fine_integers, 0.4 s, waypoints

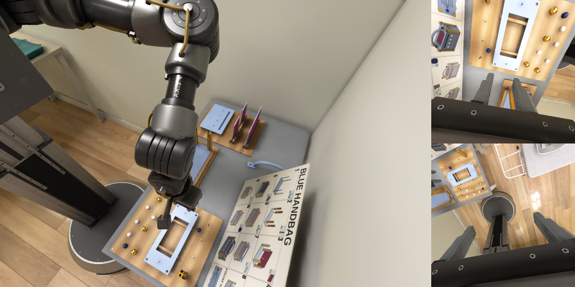R 338 -155 516, 0 0 -100, 0 -100 0, 110. L 507 169 162, 0 0 -100, -99 -12 0, 36. Camera 676 56 735, -29 50 -82, 85 53 2
33759,-15510,51578,31415,-21,-15,11000,50667,16876,16153,-23534,20783,64,3562

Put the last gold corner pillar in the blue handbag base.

33619,-15396,51611,31411,-23,7,11000,60153,2927,14237,-23486,20835,-34,3562
